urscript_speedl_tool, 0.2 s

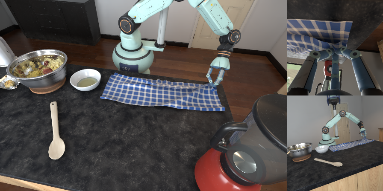R 406 517 594, -20 82 -54, 81 -17 -57, 0, tips 0 -8 146, 7 4 145, -3 3 145. Camera 570, 2 72 69, 100 -3 0

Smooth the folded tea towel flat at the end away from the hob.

speedl(in_tool([0.018, -0.008, 0.003, -0.01, -0.05, 0.03]), a=5)
rq_move(203)
set_thumb([0.000, 0.000, 0.000])
set_index([0.000, 0.000, 0.000])
set_middle([0.000, 0.000, 0.000])
